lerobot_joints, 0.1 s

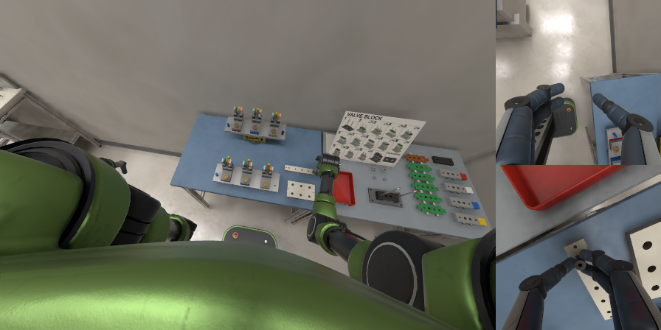R joints 10 10 71 -9 -42 -166, 577 -322 42, 0 0 -100, -94 33 0, 4, tips 0 -12 145, 12 10 147, -12 9 147. L joints 79 0 133 47 -109 111, 238 569 337, 11 23 -97, 98 -19 7, 41, tips 0 30 145, 12 -29 146, -12 -29 147. Torso joints 837. Base. Camera 94 12 962, 43 8 -90, 19 -98 0
{"right_j1.pos": 10.4, "right_j2.pos": 10.3, "right_j3.pos": 70.8, "right_j4.pos": -8.6, "right_j5.pos": -41.8, "right_j6.pos": -166.4, "right_grip.pos": 3, "right_thumb_x.pos": 0.0, "right_thumb_y.pos": -11.8, "right_thumb_z.pos": 144.9, "right_index_x.pos": 11.5, "right_index_y.pos": 9.9, "right_index_z.pos": 146.9, "right_middle_x.pos": -11.5, "right_middle_y.pos": 8.8, "right_middle_z.pos": 146.6, "left_j1.pos": 78.9, "left_j2.pos": 0.0, "left_j3.pos": 132.6, "left_j4.pos": 47.3, "left_j5.pos": -109.2, "left_j6.pos": 110.8, "left_grip.pos": 33, "left_thumb_x.pos": 0.0, "left_thumb_y.pos": 29.8, "left_thumb_z.pos": 145.1, "left_index_x.pos": 11.5, "left_index_y.pos": -28.6, "left_index_z.pos": 146.5, "left_middle_x.pos": -11.5, "left_middle_y.pos": -28.6, "left_middle_z.pos": 146.6, "t1.pos": 837.2, "forward.pos": 0.0, "left.pos": 0.0, "turn_left.pos": 0.0}

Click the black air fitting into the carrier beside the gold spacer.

{"right_j1.pos": 8.8, "right_j2.pos": 7.1, "right_j3.pos": 80.4, "right_j4.pos": -8.9, "right_j5.pos": -48.3, "right_j6.pos": -165.9, "right_grip.pos": 0, "right_thumb_x.pos": 0.0, "right_thumb_y.pos": -8.6, "right_thumb_z.pos": 143.8, "right_index_x.pos": 11.5, "right_index_y.pos": 6.1, "right_index_z.pos": 145.7, "right_middle_x.pos": -11.5, "right_middle_y.pos": 6.4, "right_middle_z.pos": 145.7, "left_j1.pos": 79.0, "left_j2.pos": 0.0, "left_j3.pos": 132.6, "left_j4.pos": 47.3, "left_j5.pos": -109.3, "left_j6.pos": 110.8, "left_grip.pos": 33, "left_thumb_x.pos": 0.0, "left_thumb_y.pos": 29.8, "left_thumb_z.pos": 145.2, "left_index_x.pos": 11.5, "left_index_y.pos": -28.2, "left_index_z.pos": 146.4, "left_middle_x.pos": -11.5, "left_middle_y.pos": -28.5, "left_middle_z.pos": 146.7, "t1.pos": 837.2, "forward.pos": 0.2, "left.pos": 0.0, "turn_left.pos": 0.0}
